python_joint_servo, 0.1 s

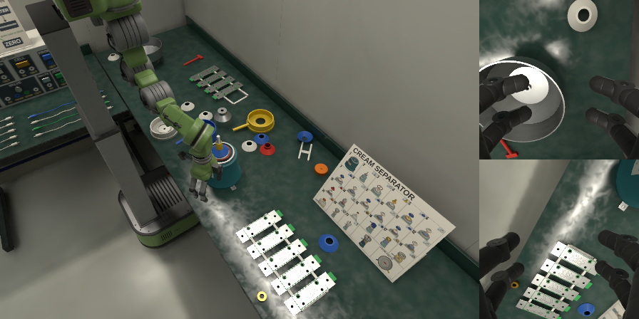R joints 90 -9 81 38 126 140 5, 82 -641 1053, 0 0 -100, 86 51 0, 79, tips 19 -47 147, 18 48 147, -18 48 147, -18 -48 147. L joints 72 37 25 41 132 131 -42, 255 740 1027, -1 -1 -100, 21 98 -1, 57, tips 19 36 137, 18 -37 137, -18 -36 137, -18 36 137. Torso joints 837. Base. Camera -152 -1212 1919, 35 54 -77, 83 -56 -2
right.servo_j([1.568, -0.161, 1.408, 0.657, 2.193, 2.451, 0.091])
right.gripper.move(0.079)
right.move_thumb(0.019, -0.047, 0.147)
right.move_index(0.018, 0.048, 0.147)
right.move_middle(-0.018, 0.048, 0.147)
right.move_ring(-0.018, -0.048, 0.147)
left.servo_j([1.260, 0.653, 0.436, 0.714, 2.307, 2.289, -0.733])
left.gripper.move(0.057)
left.move_thumb(0.019, 0.036, 0.137)
left.move_index(0.018, -0.037, 0.137)
left.move_middle(-0.018, -0.036, 0.137)
left.move_ring(-0.018, 0.036, 0.137)
torso.move(0.837)
base.move(0.000, 0.000, 0.000)

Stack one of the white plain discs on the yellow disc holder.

right.servo_j([1.567, -0.162, 1.408, 0.659, 2.193, 2.451, 0.091])
left.servo_j([1.331, 0.796, 0.317, 0.637, 2.374, 2.187, -0.670])
left.move_index(0.018, -0.036, 0.137)
left.move_middle(-0.018, -0.037, 0.137)
left.move_ring(-0.018, 0.037, 0.137)
